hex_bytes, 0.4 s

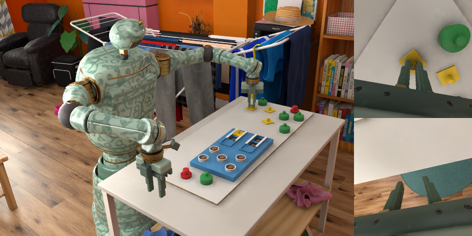R -107 680 903, 0 100 0, 76 0 -65, 41. L 350 750 1690, 0 100 0, 98 0 -19, 12. Base. Camera 786, -3 43 90, 100 6 0

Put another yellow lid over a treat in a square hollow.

800800800800800800A1B64A7955FF8087B47B6FFF800800800
